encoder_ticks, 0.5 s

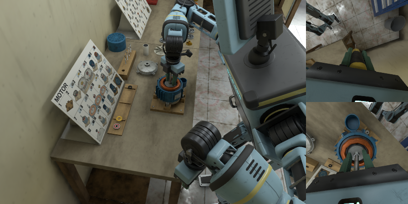R joints 131 52 -98 132 101 -87 44, 367 -200 144, 1 0 -100, -58 82 0, 32. L joints 155 69 -107 117 112 -103 -2, 393 351 257, 0 0 -100, 77 64 0, 29. Torso joints 425. Base. Camera 532 641 927, -6 -67 -74, -100 9 1
3541,2639,937,3549,3196,1054,2546,32,3812,2836,835,3377,3326,878,2026,29,425,0,0,2048

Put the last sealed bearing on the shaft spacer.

3590,2633,989,3517,3278,1001,2531,32,3812,2836,835,3377,3326,878,2026,0,425,0,0,2048
